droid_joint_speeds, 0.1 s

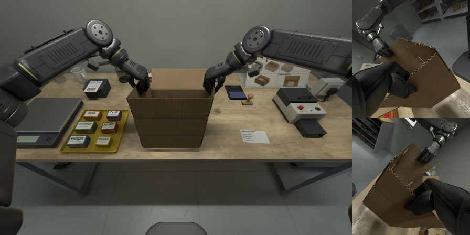R joints 111 43 -110 88 131 -57 -47, 546 -130 1147, 0 0 -100, 17 98 0, 0, tips 14 32 104, 18 42 105, 4 42 105, -10 42 101, -23 40 92. L joints 93 39 -83 78 122 -81 -62, 544 132 1150, 0 0 -100, 18 98 0, 0, tips 13 -32 104, 18 -42 105, 3 -43 104, -11 -44 102, -23 -43 92. Torso joints 807. Base. Head 0 49. Camera 133 0 1475, 66 0 -75, 0 -100 0

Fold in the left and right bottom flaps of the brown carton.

[-0.15, -0.04, 0.10, -0.13, 0.06, -0.13, -0.40, 1.00, 0.000, 0.000, 0.000, 0.000, 0.000, 0.000, 0.000, 0.000, 0.000, 0.000, 0.000, 0.000, 0.000, 0.000, 0.000, -0.03, 0.11, -0.03, 0.20, -0.14, 0.29, 0.26, 1.00, 0.000, 0.000, 0.000, 0.000, 0.000, 0.000, 0.000, 0.000, 0.000, 0.000, 0.000, 0.000, 0.000, 0.000, 0.000, 0.000, 0.000, 0.000, 0.00, 0.00, 0.00]
